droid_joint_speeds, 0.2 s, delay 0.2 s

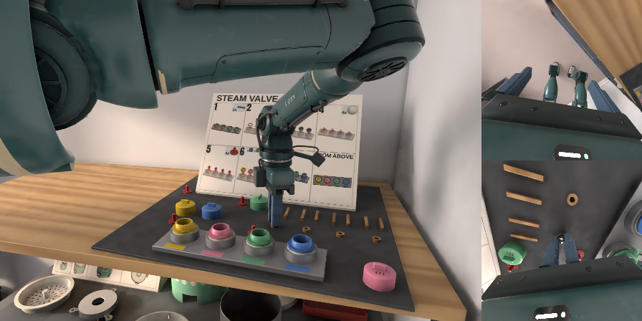R joints 20 97 -45 97 -85 64 -81, 326 -549 846, 0 1 -100, -99 14 0, 13. L joints 98 37 -79 111 -78 103 -105, 398 124 1057, 0 0 -100, 0 -100 0, 110. Torso joints 380. Base. Camera -245 -308 1141, 93 -27 -26, -28 -96 -1

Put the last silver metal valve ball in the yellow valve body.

[0.07, 0.16, 0.08, 0.17, 0.10, 0.13, 0.07, 0.92, 0.00, 0.00, 0.00, 0.00, 0.00, 0.00, 0.00, 0.00, 0.000, 0.000, 0.000, 0.00]
